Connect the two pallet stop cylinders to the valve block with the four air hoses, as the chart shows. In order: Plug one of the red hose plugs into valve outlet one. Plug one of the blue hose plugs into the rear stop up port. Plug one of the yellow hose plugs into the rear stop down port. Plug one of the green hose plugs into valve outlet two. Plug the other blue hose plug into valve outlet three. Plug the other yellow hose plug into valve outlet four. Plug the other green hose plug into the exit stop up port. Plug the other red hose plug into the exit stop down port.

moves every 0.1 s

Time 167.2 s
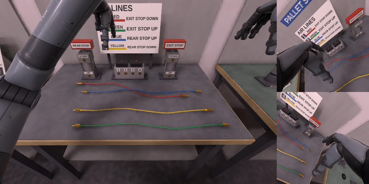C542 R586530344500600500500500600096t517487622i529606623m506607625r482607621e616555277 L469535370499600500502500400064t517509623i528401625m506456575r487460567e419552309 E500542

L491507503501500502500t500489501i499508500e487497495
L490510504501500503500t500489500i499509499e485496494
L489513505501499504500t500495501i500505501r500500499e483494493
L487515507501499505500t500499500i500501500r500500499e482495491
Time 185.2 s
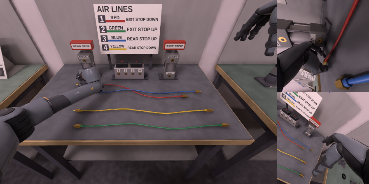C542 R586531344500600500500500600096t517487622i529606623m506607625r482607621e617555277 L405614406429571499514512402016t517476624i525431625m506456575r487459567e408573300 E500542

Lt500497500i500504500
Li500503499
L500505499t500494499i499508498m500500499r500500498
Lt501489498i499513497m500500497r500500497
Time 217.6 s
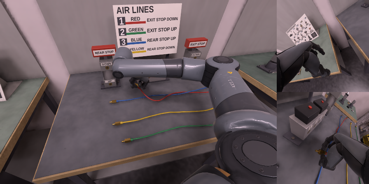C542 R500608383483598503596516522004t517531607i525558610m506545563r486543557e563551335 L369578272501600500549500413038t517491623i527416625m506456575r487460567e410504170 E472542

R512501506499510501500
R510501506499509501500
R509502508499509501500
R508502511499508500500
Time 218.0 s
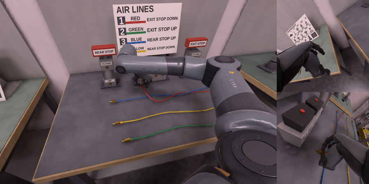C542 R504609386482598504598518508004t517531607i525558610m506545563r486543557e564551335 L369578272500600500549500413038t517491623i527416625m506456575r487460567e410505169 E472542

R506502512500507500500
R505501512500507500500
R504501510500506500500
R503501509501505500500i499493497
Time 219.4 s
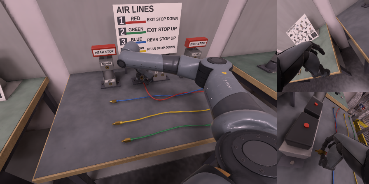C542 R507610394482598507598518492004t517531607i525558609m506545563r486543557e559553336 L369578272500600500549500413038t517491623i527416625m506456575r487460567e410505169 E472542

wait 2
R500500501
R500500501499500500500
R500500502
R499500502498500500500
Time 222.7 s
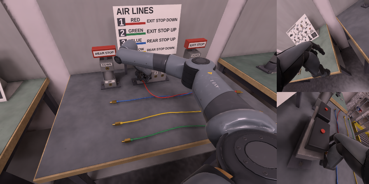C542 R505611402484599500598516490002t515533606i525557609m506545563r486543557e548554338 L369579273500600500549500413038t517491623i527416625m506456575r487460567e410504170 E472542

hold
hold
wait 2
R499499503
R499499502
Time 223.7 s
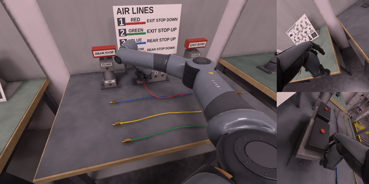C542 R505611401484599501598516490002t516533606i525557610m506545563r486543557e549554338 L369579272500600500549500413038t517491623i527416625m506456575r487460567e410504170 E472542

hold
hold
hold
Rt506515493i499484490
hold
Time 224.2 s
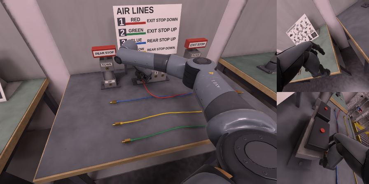C542 R505611401484599501598516490002t516533606i525557610m506545563r486543557e549554338 L369579272500600500549500413038t517491623i527416625m506456575r487460567e410504170 E472542

hold
Rt504511496i499488493r500500499
R501499500t503506498i499491496
hold
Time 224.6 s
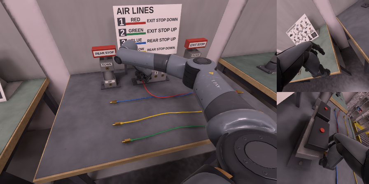C542 R505611401484599501598516490003t517532607i525557610m506545563r486543556e549554338 L369579272500600500549500413038t517491623i527416625m506456575r487460567e410504170 E472542

Ri499491495
hold
hold
R501500500502501501500
R500500501504501501500
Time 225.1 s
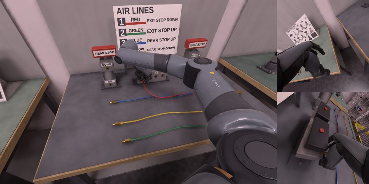C542 R505611401483599502598517490003t517531607i525557610m506545563r486543556e550554338 L369579272500600500549500413038t517491623i527416625m506456575r487460567e410504170 E472542

R500500501505502501500
R500500501506502501500t504509497
R500500502505502501500t504511496i499490494
R500500503504501501500t504512495i499488493
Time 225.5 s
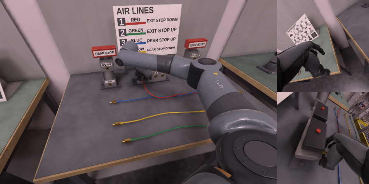C542 R505611401482598510598519489003t517531607i525557610m506545563r486543556e553554337 L369579272500600500549500413038t517491623i527416625m506456575r487460567e410504170 E472542

R500499503503501500500t505513494i499487492
R500499504t505514493i499486490
R500500506t506516492i499484489
R499499506i499484490
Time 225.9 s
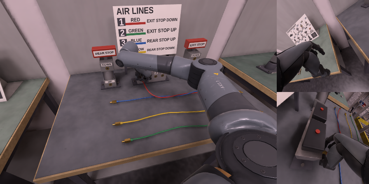C542 R505611402482598512597519489002t516532607i525557609m506545563r486543556e553554338 L369579273500600500549500413038t517491623i527416625m506456575r487460567e410504170 E472542

R499499506t506515493i499485491
R499500507
hold
R499499506
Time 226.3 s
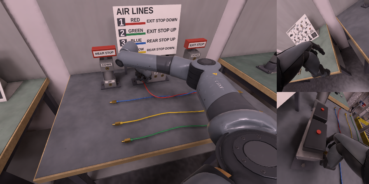C542 R505611403482598512597519489001t515533607i525557609m506545563r486543556e553554338 L369579273500600500549500413038t517491623i527416625m506456575r487460567e410505170 E472542

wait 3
R498499506
hold
R497499506
R497499507
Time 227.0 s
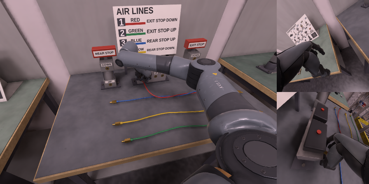C542 R505611403482598513597519489001t515533607i525557609m506545563r486543556e552554338 L369579273500600500549500413038t517491623i527416625m506456575r487460567e410505170 E472542

R497499507
hold
R498498505t508515493i499484490
hold
hold
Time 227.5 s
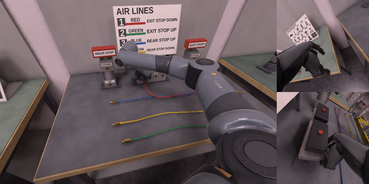C542 R505611404482598512597519488001t515533607i525557609m506545563r486543556e551554338 L369579273500600500549500413038t517491623i527416625m506456575r487460567e410504170 E472542

hold
hold
hold
R498499506
R497499506
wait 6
R498499505t509512495i499486492
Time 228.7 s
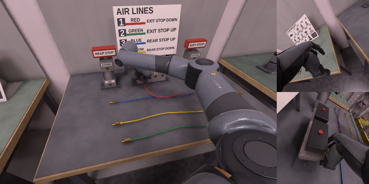C542 R504611404482598513597519488001t515533607i525557609m506545563r486543556e551555338 L369579273500600500549500413038t517491623i527416625m506456575r487460567e410505170 E472542

R499499503t508510496i499488493
R499499502t507509497i499489494
R499499501t505508497i499490495
R500499499t505507497i499491495
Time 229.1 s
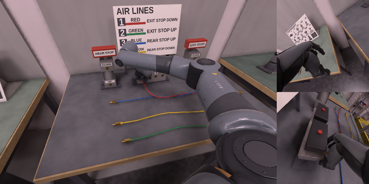C542 R505611403482598513597519489002t517532607i525557610m506545563r486543556e552554337 L369579272500600500549500413038t517491623i527416625m506456575r487460567e410504170 E472542

R500500498
Rt504506497
R500499499i499492495 L500500500e503498502
hold
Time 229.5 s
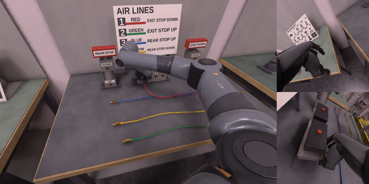C542 R505611403482598513597520489003t517531607i525557610m506545563r486543556e553554337 L369579272500600500549500413038t517491623i527416625m506456575r487460567e411504170 E472542

Ri499493496
R500499499t503506498
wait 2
Rt502503499i500496498
Rt500501500i500499500
R500499498t500499500i500501500
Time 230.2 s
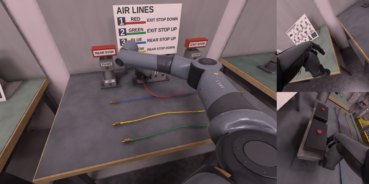C542 R505611402482598512597519489004t517531608i525557610m506545563r486543556e553554337 L369579272500600500549500413038t517491623i527416625m506456575r487460567e411503170 E472542

Rt500499500i500502500 L500500499e498505497
R500500499t500498499i500502499e500497500
Rt500497500i500503499
Rt500496500i500504500
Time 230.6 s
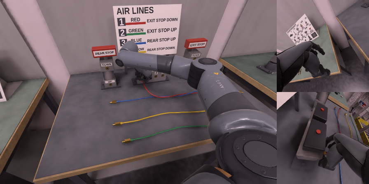C542 R505611402482598513597519489008t517528607i525560610m506545563r486543556e554554337 L369579272500600500549500413038t517491623i527416625m506456575r487460567e410504170 E472542

Rt500498500i500503500
Rt500501500i500503500m500499505r500498504
Rm500500506r500499505
Rt500497500i501506499m500500506r500499505
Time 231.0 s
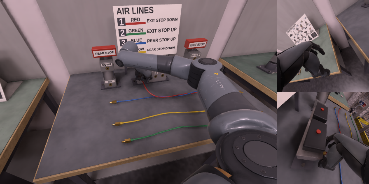C542 R505611402482598513597519489010t517527608i525564610m506544567r487541559e553554337 L369579272500600500549500413038t517491623i527416625m506456575r487460567e410504170 E472542

R500499499m500500506r500499506
R500497498m500500505r500499505
R500496498m500499505r500499505
R499494498
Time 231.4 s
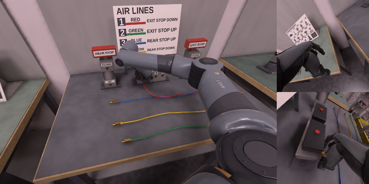C542 R505610402482598513597520489017t517524607i526569609m506544573r487540565e554554337 L369579272500600500549500413038t517491623i527416625m506456575r487460567e410504170 E472542

R499491498
R499486497
R500483496
R499483495500499500500
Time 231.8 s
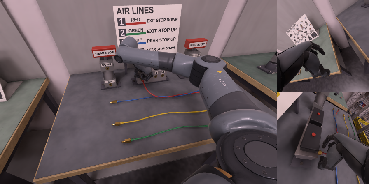C542 R505605400482598513597519489016t517524607i526569609m506544575r487540567e555552337 L369579272500600500549500413038t517491623i527416625m506456575r487460567e410504170 E472542

R498486494500498500500e504489500
R497489493501496500500
R495492492501492499500e507488498
R494495491501488499500
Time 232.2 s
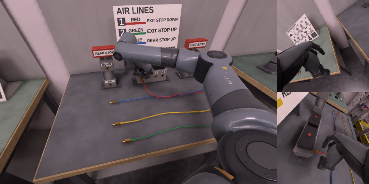C542 R503600397482597513598519496016t517524607i526569609m506544575r487540567e557547337 L369579272500600500549500413038t517491623i527416625m506456575r487460567e410504170 E472542

R493496490502486499500
R491497487503485499500
R490497486503485499500
R490497485503485499500
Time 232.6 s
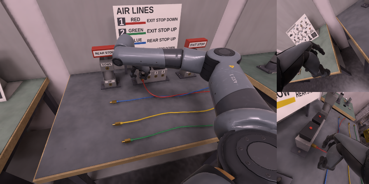C542 R500598392480597512597517519016t517524607i526569609m506544575r487540567e562545336 L369579272500600500549500413038t517491623i527416625m506456575r487460567e410504170 E472542

R488497485503484499500
R487498486503484499500
R487499486502485499500
R487500486502484499500
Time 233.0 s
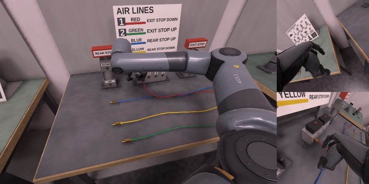C542 R494597386479597512590514542016t517524607i526569609m506544575r487540567e564545335 L369579272500600500549500413038t517491623i527416625m506456575r487460567e410504170 E472542

R486499487503484499500e505496498
R486500487503484499500
R486500488503484499500
R486502489502484499500
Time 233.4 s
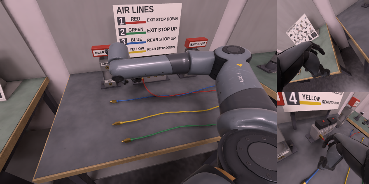C542 R488596380478597511577510563016t517524607i526569609m506544575r487540567e566543334 L369578272500600500549500413038t517491623i527416625m506456575r487460567e410504170 E472542

R487503490502484499500
R487504490502484499500
R487506490502485500500
R487509490502485500500
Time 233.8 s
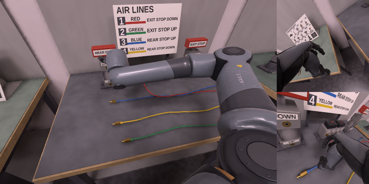C542 R483598376477597509559507580016t517524607i526569609m506544575r487540567e567544334 L369578272500600500549500413038t517491623i527416625m506456575r487460567e410504170 E472542

R487512490502484499500
R488514491502484499500e502502500
R488515492502485499500 Le500499500
R488515492502486499500e499504500
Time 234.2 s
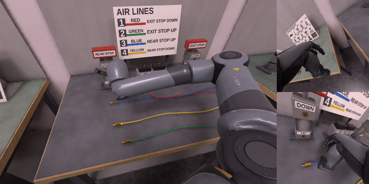C542 R477605372477597506539503592016t517524607i526569609m506544575r487540567e567547334 L369580272500600500549500413038t517491623i527416625m506456575r487460567e410504170 E472542

R489515491501487500500
R490510493502488500500
R492511494502490500500
R492510495501491500500
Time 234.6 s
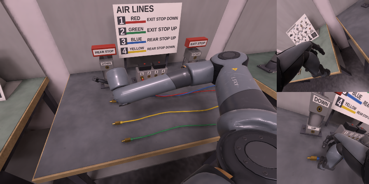C542 R473609369477597505521500598016t517524607i526569609m506544575r487540567e567547334 L369578272500600500549500413038t517491623i527416625m506456575r487460567e410504169 E472542

R493510496501492499500
R494508497501494500500
R496506498500496500500
R497504498500497500500
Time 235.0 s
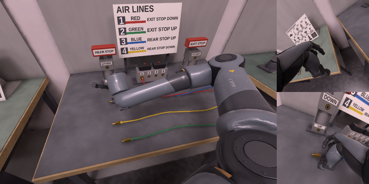C542 R470613367478597503512499599016t517524607i526569609m506544575r487540567e567549334 L369578272500600500549500413038t517491623i527416625m506456575r487460567e411504169 E472542

R498502499500498500500
R499501499500498500500
hold
R500501500
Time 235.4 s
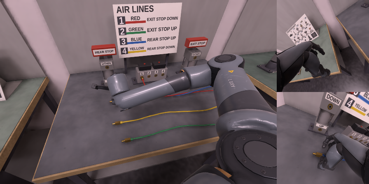C542 R469614367478597503509499600016t517524607i526569609m506544575r487540567e567549334 L369578272500600500549500413038t517491623i527416625m506456575r487460567e410504169 E472542

hold
R500500500
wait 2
R500501500
R501503500
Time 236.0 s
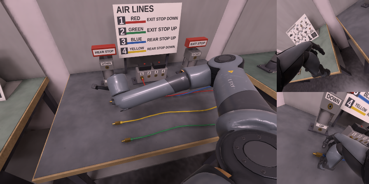C542 R469614367478597503509499600016t517524607i526569609m506544575r487540567e566550334 L369578272500600500549500413038t517491623i527416625m506456575r487460567e410504169 E472542

R501506499500499500500
R500508499
R500509499500499500500
R500510500500499500500
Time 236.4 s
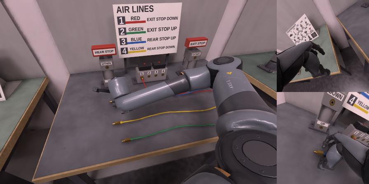C542 R470618367478598502508499600016t517524607i526569609m506544575r487540567e567551334 L369578272500600500549500413038t517491623i527416625m506456575r487460567e410504169 E472542

R500510500
R500509500
R499506500
R499504500
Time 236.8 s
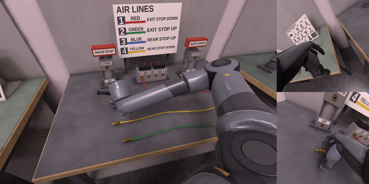C542 R469621367478597502507499600016t517524607i526569609m506544575r487540567e566553334 L369578272500600500549500413038t517491623i527416625m506456575r487460567e410505169 E472542

R500503500
Rt500500501
hold
Rt500502500i500498499m500500499r500500499
Rt501503500i500497499m500500497r500500497
Rt501504500i500496499
